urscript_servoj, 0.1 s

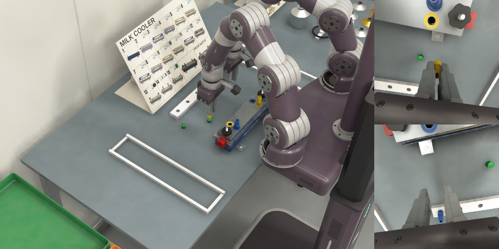R joints -16 23 26 100 1 31 16, 419 -83 107, -1 0 -100, 1 100 0, 27. L joints -17 21 20 113 0 24 17, 385 92 114, 1 0 -100, 0 100 0, 12. Torso joints 752. Base. Camera -337 1187 1445, 41 -55 -73, -80 -60 0
servoj([-0.2827, 0.4082, 0.4621, 1.7405, 0.0118, 0.5364, 0.2828]) # right
rq_move(183) # right
servoj([-0.2923, 0.3746, 0.3511, 1.9806, -0.0050, 0.4230, 0.2972]) # left
rq_move(223) # left
set_torso([0.752])
set_base([0.000, 0.000, 0.0000])

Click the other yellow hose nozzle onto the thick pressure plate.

servoj([-0.2412, 0.5674, 0.4040, 1.5501, 0.0025, 0.6156, 0.2423]) # right
servoj([-0.3734, 0.2611, 0.3830, 2.1149, 0.0017, 0.3828, 0.3711]) # left
rq_move(240) # left
set_base([0.000, 0.000, 0.0002])
